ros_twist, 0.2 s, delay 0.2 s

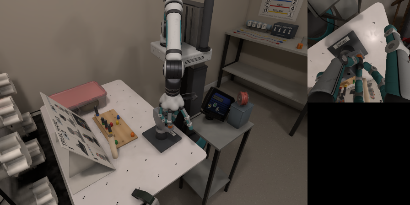R 383 525 163, 3 0 -100, 97 24 3, 15, tips 0 -12 145, 91 -30 145, 11 14 146, -10 14 146, -99 -32 140. Base. Camera 730 1063 743, -35 -72 -60, -89 46 -3

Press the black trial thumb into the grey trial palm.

twist: {linear: {x: -0.002, y: -0.004, z: -0.006}, angular: {x: 0.00, y: 0.00, z: 0.00}}
gripper: {position: 0.017}
thumb: {thumb_x: 0.000, thumb_y: 0.000, thumb_z: 0.000}
index: {index_x: 0.000, index_y: 0.000, index_z: 0.000}
middle: {middle_x: 0.000, middle_y: 0.000, middle_z: 0.000}
ring: {ring_x: 0.000, ring_y: 0.000, ring_z: 0.000}
little: {little_x: 0.000, little_y: 0.000, little_z: 0.000}
cmd_vel: {linear: {x: 0.000, y: 0.000}, angular: {z: 0.00}}
